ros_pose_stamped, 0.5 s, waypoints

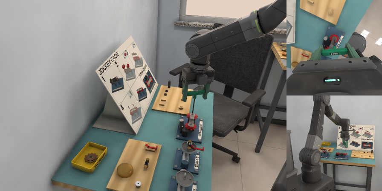R 530 31 138, -1 0 -100, -56 -83 1, 75. Base. Camera 152 750 635, 57 -63 -53, -74 -68 1
pose: {position: {x: 0.5301, y: 0.0306, z: 0.1381}, orientation: {x: 0.956, y: -0.294, z: -0.003, w: 0.002}}
gripper: {position: 0.0750}
base: {forward: 0.0000, left: 0.0000, turn_left: 0.000}

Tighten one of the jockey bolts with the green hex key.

pose: {position: {x: 0.5298, y: 0.0302, z: 0.1310}, orientation: {x: 0.957, y: -0.290, z: -0.003, w: 0.002}}
gripper: {position: 0.0650}
base: {forward: 0.0001, left: 0.0000, turn_left: 0.000}
